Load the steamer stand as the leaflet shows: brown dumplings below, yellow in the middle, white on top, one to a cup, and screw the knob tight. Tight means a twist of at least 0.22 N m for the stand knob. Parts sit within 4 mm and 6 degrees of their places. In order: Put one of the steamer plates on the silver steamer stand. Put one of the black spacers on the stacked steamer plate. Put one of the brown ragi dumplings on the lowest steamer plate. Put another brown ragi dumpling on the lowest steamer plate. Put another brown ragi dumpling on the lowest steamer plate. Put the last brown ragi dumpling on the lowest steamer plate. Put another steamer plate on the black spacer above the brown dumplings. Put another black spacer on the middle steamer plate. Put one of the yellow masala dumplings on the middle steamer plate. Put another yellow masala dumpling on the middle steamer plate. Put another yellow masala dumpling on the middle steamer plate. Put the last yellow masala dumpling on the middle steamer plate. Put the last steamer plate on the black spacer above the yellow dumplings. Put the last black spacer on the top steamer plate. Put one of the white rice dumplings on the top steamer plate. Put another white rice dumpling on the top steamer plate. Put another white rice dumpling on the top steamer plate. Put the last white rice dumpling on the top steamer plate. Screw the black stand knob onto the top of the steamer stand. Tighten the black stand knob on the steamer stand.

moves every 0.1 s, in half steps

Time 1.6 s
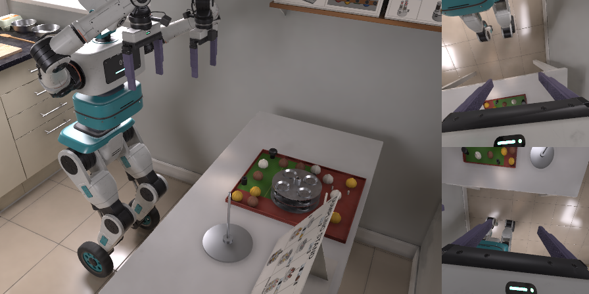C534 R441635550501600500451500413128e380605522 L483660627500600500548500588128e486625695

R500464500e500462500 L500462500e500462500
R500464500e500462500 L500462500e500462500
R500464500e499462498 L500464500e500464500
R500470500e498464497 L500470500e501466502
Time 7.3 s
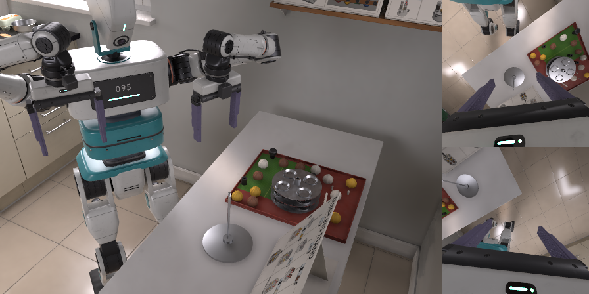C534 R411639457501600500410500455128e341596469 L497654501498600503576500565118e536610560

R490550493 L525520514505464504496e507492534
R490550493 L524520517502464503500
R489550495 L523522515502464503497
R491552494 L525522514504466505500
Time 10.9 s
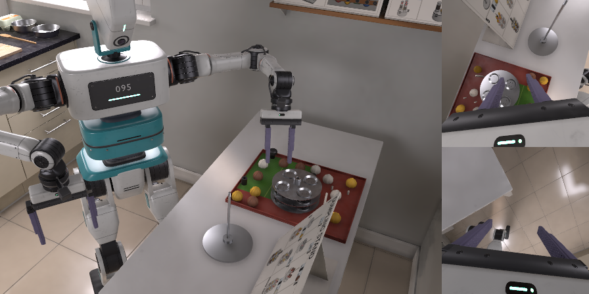C534 R398705448501600500411501455128e325624463 L550696523499592460400499500061e535645624

L528522512494466499500
L528520512494466499500
L529518513494464499500
L532520517496464498500
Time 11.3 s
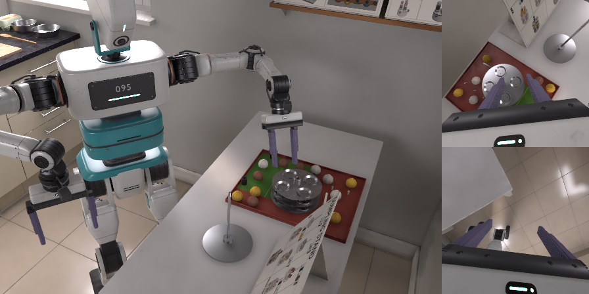C534 R398705448501600500411501455128e325624463 L557701526512590457405499470061e532647628

L532520514495464496500
L532520514495464496500
L529518513495466496500
L525516511496470498500
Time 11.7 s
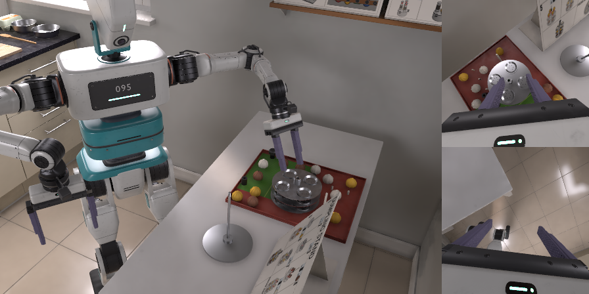C534 R398705448501600500411500455128e325624463 L564705529526588459416499445061e530647630

L521516512498476497500
L516512508499482498500
L509508506499488498500e498508501
L507502503
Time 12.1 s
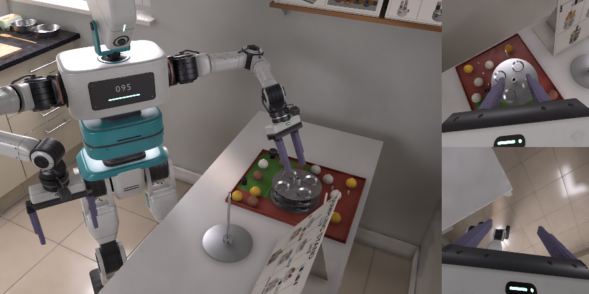C534 R398705448501600500411500455128e325624463 L567708531532587462425499434061e530648630

hold
L500500500
hold
L500502500500500500493
L503510498
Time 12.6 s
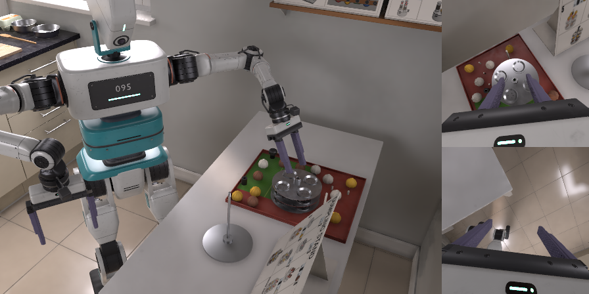C534 R398705448501600500411500455128e325624463 L568708531533586462425500433061e530648630

L508522497
L511534495500500500493
L511542495501500502493
L508542497501500502493
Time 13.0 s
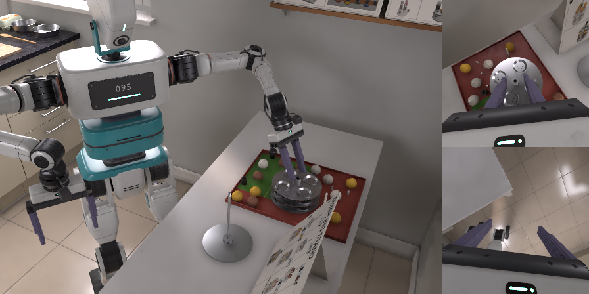C534 R398705448501600500411500455128e325624463 L570716530533587463425499433043e532646628

L503536498500500500493
L502526499499500498495
L500518500
L498510501
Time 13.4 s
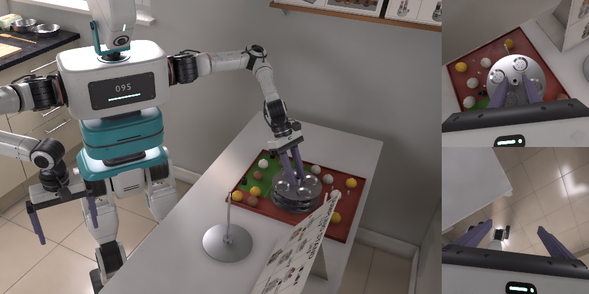C534 R398705448501600500411500455128e325624463 L571722530533587462425500433038e533646627

hold
hold
L500500500501500502493
hold
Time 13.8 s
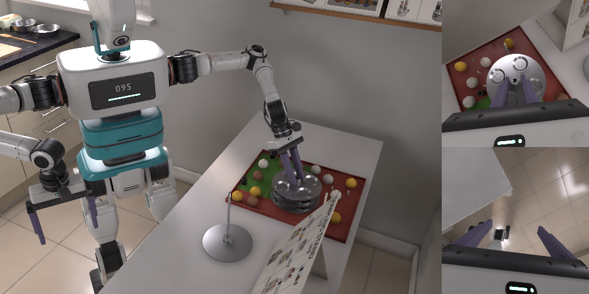C534 R398705448501600500411500455128e325624463 L570722530533587463425499433031e533645627

L502500499500500500493
hold
L500500500500500500493
hold
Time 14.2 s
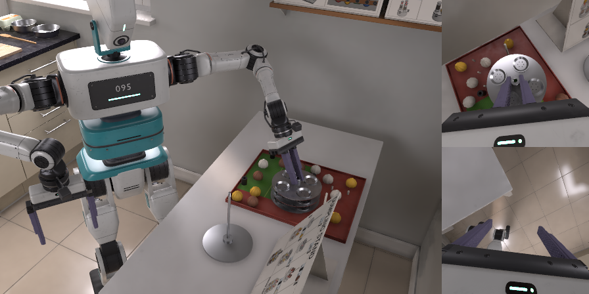C534 R398705448501600500411500455128e325624463 L571722530533587463425499433022e533645626

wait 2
L500492500500500500493
L498482501
L497466500
L496452495499500498500
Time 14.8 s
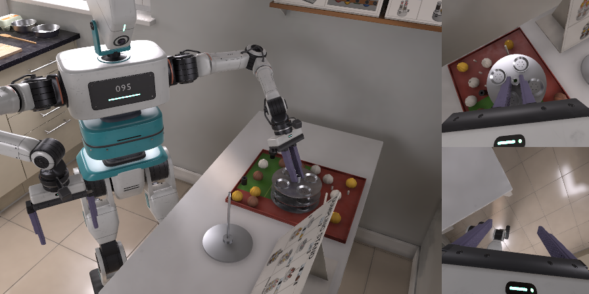C534 R398705448501600500411500455128e325624463 L570718530533587463425499433022e532646627

L490438490
L481430484e502506496
L471428474
L465432466
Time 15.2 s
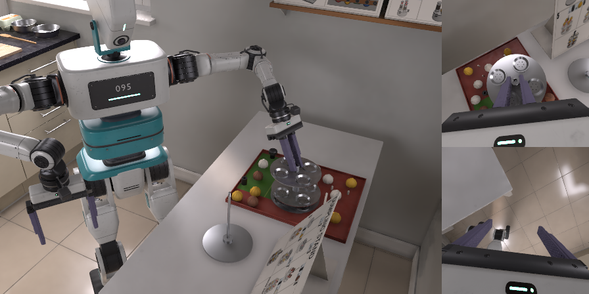C534 R398705448501600500411500455128e325624463 L567705527533587462426500433022e533646626

L459436463
L456438463
L456440460
L453444455
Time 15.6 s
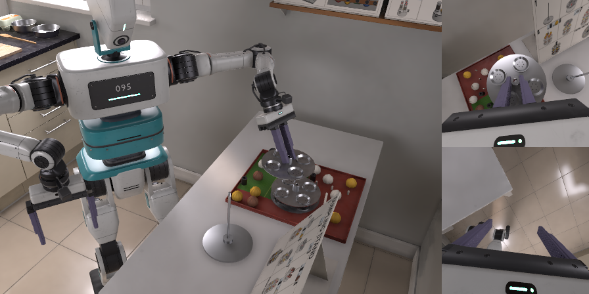C534 R398705448501600500411500455128e325624462 L557690518533587463426500433022e538641618

L445450451
L441456449
L439466446498502501500
L437476444
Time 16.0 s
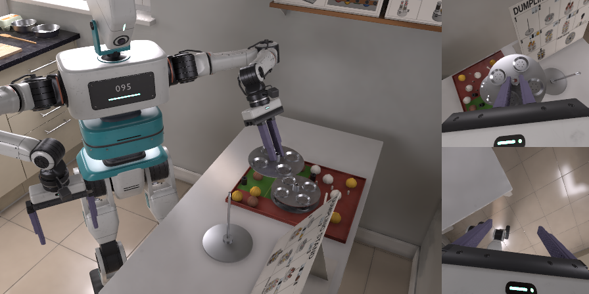C534 R398705448501600500411500455128e325624462 L544680506533587462425499434022e543632603

L437486444
L436492442500502500500e503456422
L435496444
L435494444
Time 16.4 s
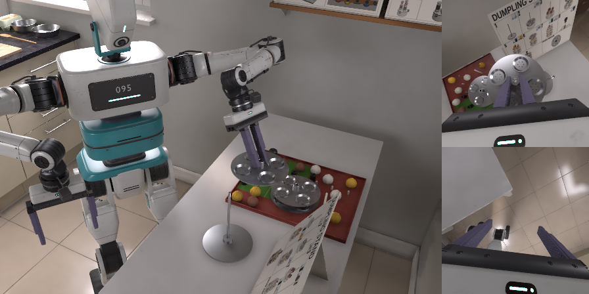C534 R398705448500600500411500455128e325625463 L530678494533587462425500434022e544623585

L435498444498502501500
L435500444
L437500447
L444500449500502500500e476476426
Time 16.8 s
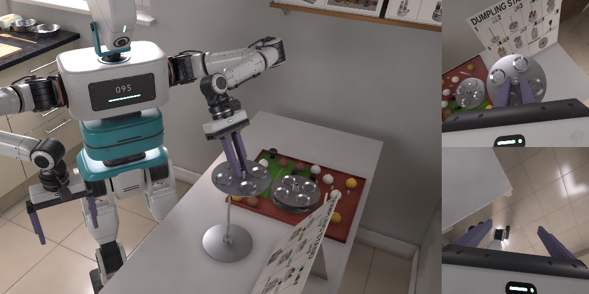C534 R398705448501600500411500455128e325624463 L516678482532587462424499434022e540617566

L456510460
L469520471
L484524485
L495518496
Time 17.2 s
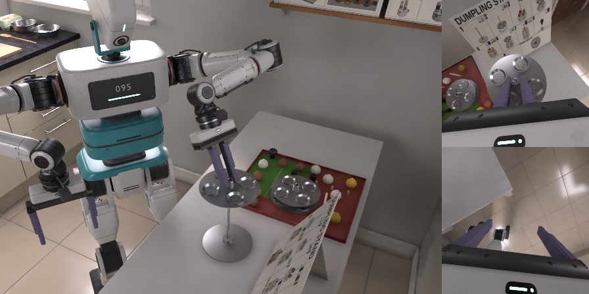C534 R398705448501600500411500455128e325624462 L509682475532587462424500435022e537616556

L498508501
hold
L500500500
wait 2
L502500499
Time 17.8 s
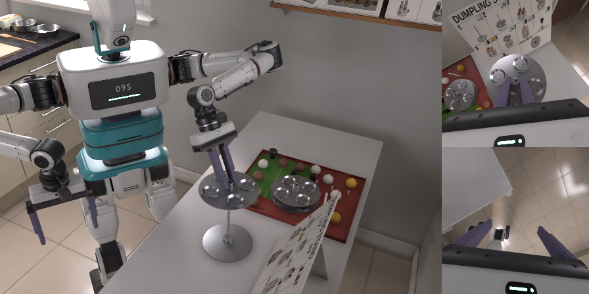C534 R398705448501600500411500455128e325624463 L509683475532587462424499435022e537617556

L502504499
L503506498
L502504496499502498500
L500502497
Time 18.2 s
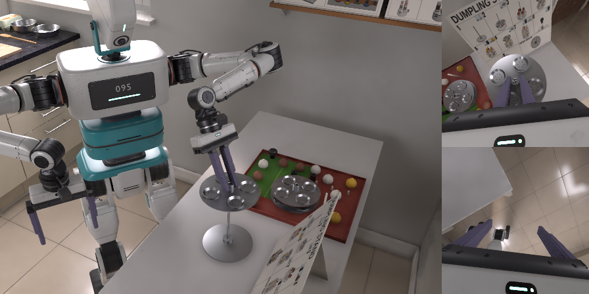C534 R398705448501600500411500455128e325624463 L509684474532586461423500436022e537617556

L500500500500500500500
hold
hold
L500502503
L500506503
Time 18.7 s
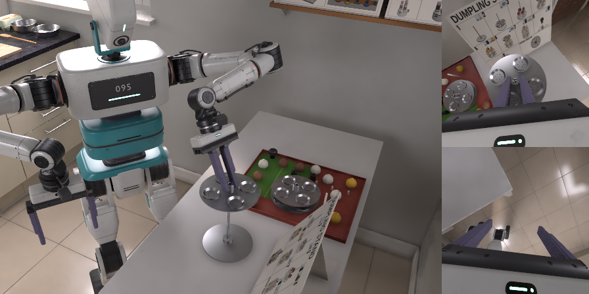C534 R398705448501600500411501455128e325624463 L509684474532586461424499436022e537617556

L498508501
L500508500
L500508500
L500508500
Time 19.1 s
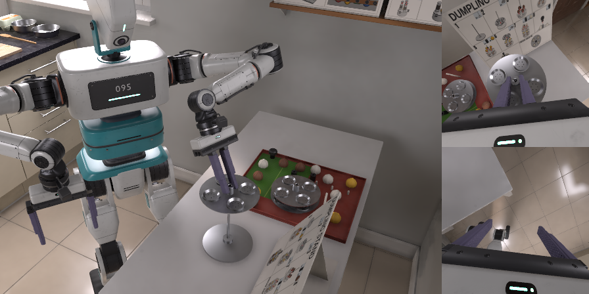C534 R398705448501600500411500455128e325624463 L509686474532587461424499436022e537618556

L500512503
L500518503
L498520501
L498522501
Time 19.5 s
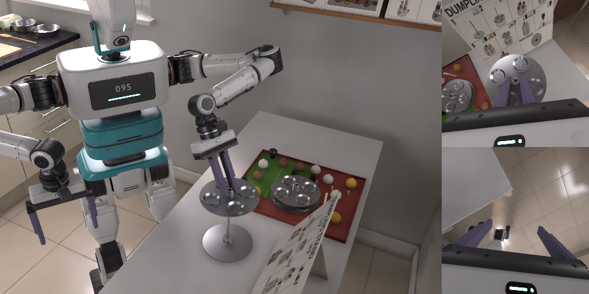C534 R398705448501600500411500455128e325624463 L509690475532586461424499435022e538620555

L498524501503500500500
L498522501e498502494
L498520501
L500516503
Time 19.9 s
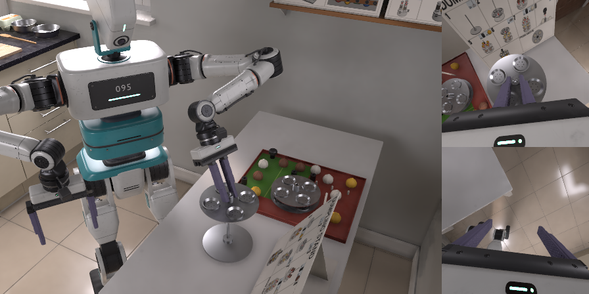C534 R398705448501600500411500455128e325624463 L509694475532587462424500435022e537621554

L498510501
L498504501
hold
hold
L498506501
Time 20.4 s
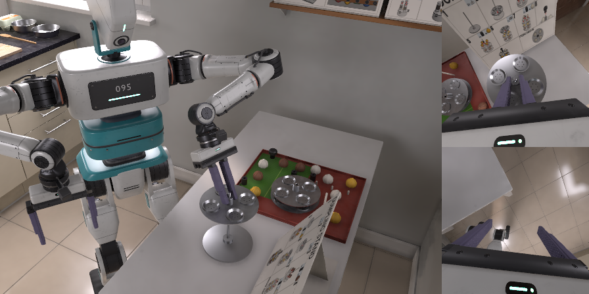C534 R398705448501600500411500455128e325624463 L509696474532587462424500435022e537622554

L500514500
L500526500
L500532500
L500536500
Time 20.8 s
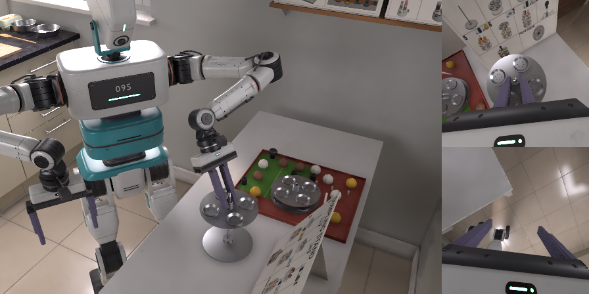C534 R398705448501600500411500455128e325624463 L509702474532587462424500435022e538625553

L500538500
L498538501
L498538501e499514491
L500540500
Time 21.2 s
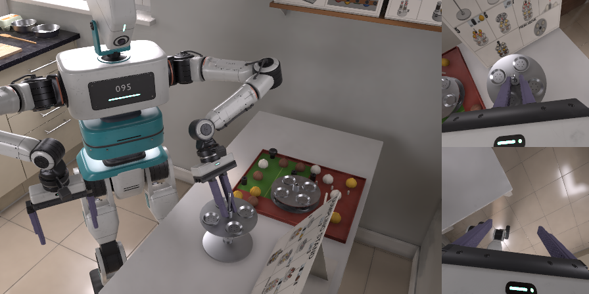C534 R398705448501600500411500455128e325624463 L509710474532587462424500435022e538629551

L500540500
L503538500
L503536500
L501536502
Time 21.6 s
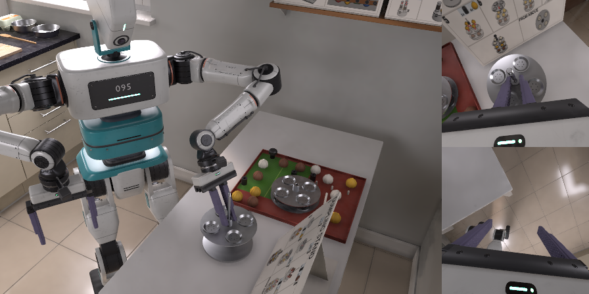C534 R398705448501600500411500455128e325624463 L509719474532587462424500436022e537633549

L502538503e497516492
L501538502
L500536503
L500528503
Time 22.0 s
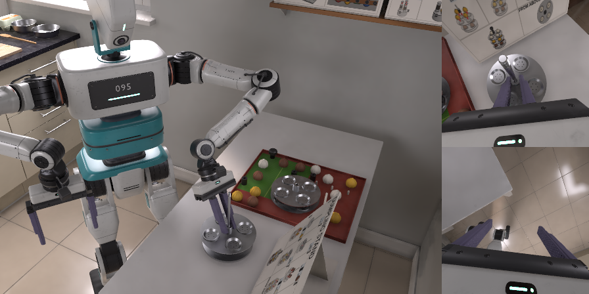C534 R398705448501600500411500455128e325624462 L509727475532587462424500436022e537638548

L501520502
L501514502
L501510502
L501508502
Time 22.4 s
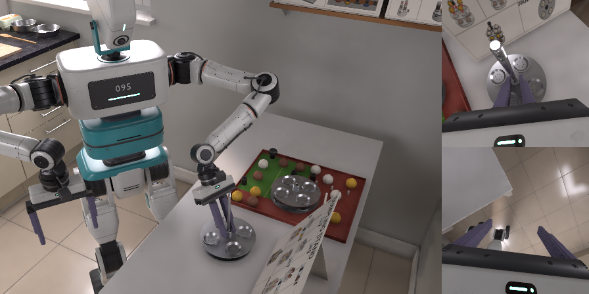C534 R398705448501600500411501455128e325624462 L509731475532587462423500436022e536640547

L501506502
L501504502
hold
hold
L501502502500498500515
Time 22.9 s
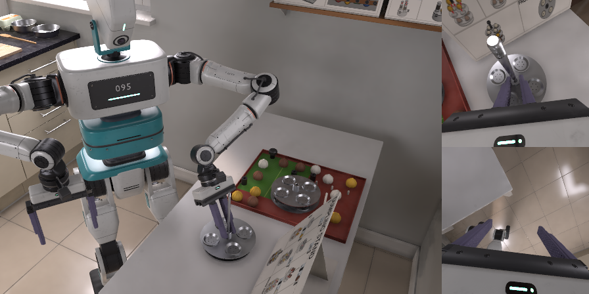C534 R398705448501600500411501455128e325624462 L509732475532587462424499436022e536640547

L501502502500498500514
hold
L500502500
hold
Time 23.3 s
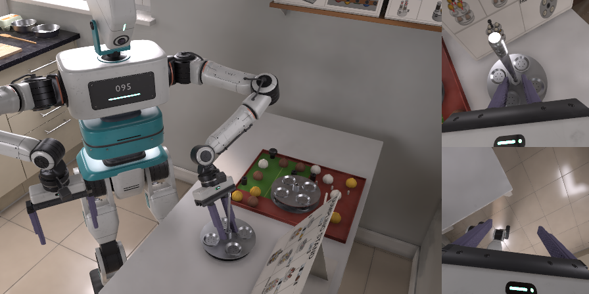C534 R398705448501600500411500455128e325624462 L510732475532587462424500435036e536641547

hold
hold
hold
L495490506
L489480513
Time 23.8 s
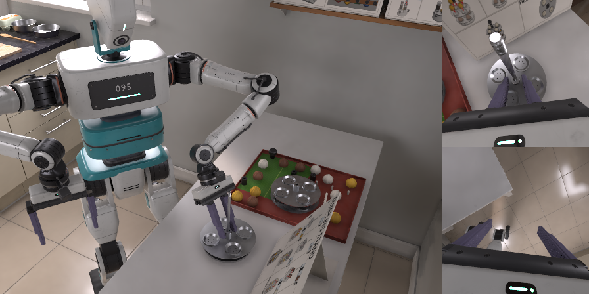C534 R398705448501600500411500455128e325624462 L509731475532587462424500435036e536640547

Re498500501 L484472519e502480503
L480464524
L482456533500502500500
L490452541502506499500
